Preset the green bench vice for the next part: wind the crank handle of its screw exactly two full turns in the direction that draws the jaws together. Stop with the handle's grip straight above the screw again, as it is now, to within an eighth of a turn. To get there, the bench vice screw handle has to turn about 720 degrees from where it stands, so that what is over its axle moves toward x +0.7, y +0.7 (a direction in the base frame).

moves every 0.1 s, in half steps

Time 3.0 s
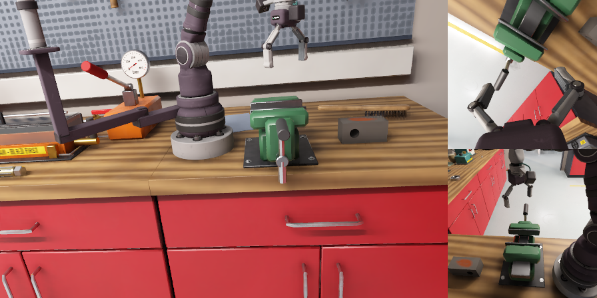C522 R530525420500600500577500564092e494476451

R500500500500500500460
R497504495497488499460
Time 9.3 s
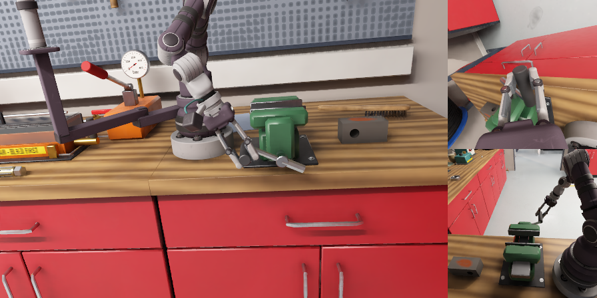C522 R505560393546589496412546509020e489491427

R572416492
R591434492
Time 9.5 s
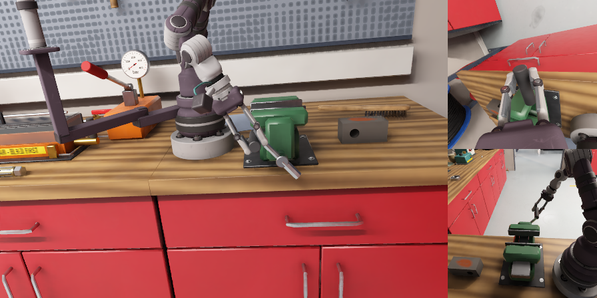C522 R510553392545589496411546509021e490488429

R602454491
R608480491
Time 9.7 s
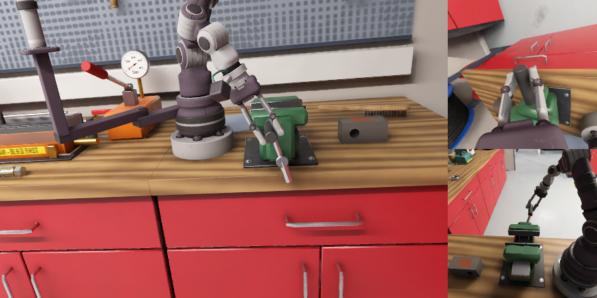C522 R518550392545589496411545509021e492487431

R608504491
R602530491
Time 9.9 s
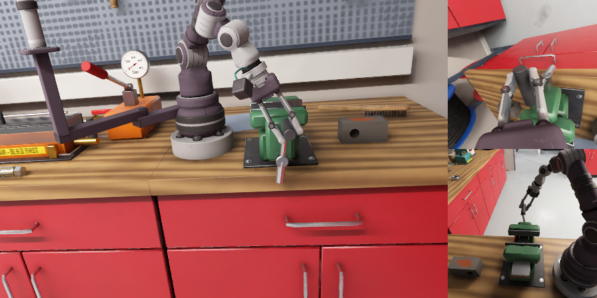C522 R524550391545589496411545509021e495488431

R596552492
R585576493
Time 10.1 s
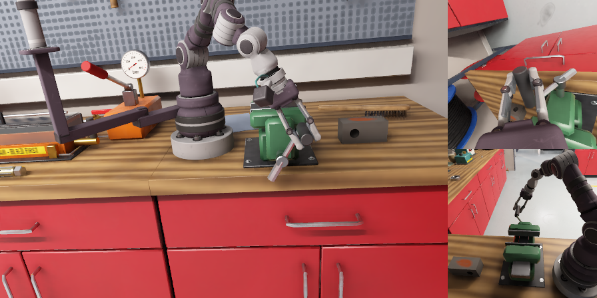C522 R534555390546589495411546509020e498492430

R571592495
R554606497
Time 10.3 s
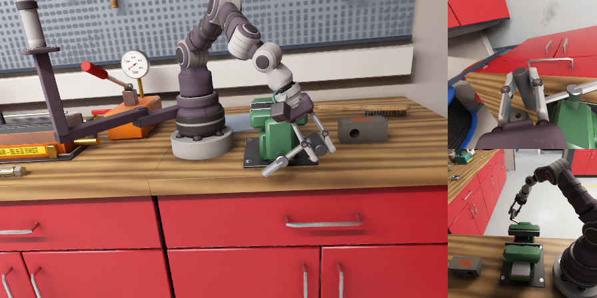C522 R540562389547588495412547508020e501497428

R534616497
R511618499
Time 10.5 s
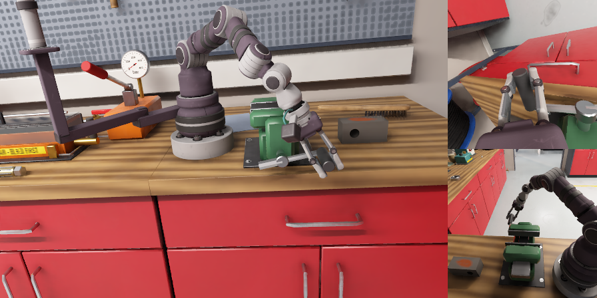C522 R543571389547588495412547508020e503503426

R489614501
R464604504
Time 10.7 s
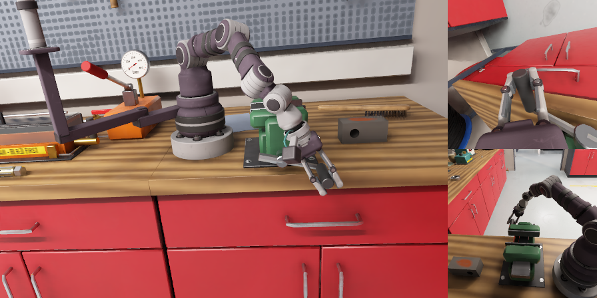C522 R542580389547588496412547508020e504510424

R445596506
R426582507
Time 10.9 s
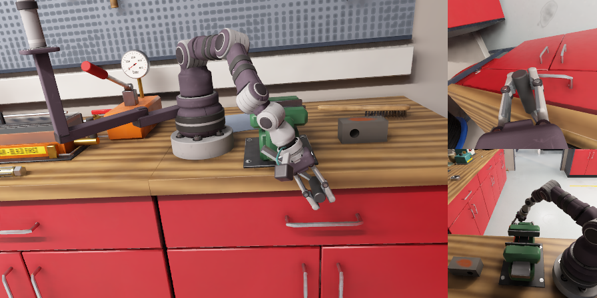C522 R538587390546588495412547508020e503514423

R410564507
R398540509
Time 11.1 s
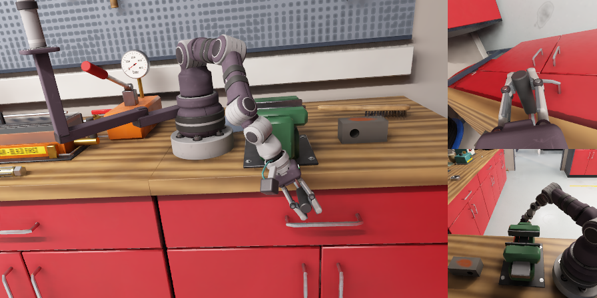C522 R533591390547588495412547508020e501517422

R392518509
R394492510
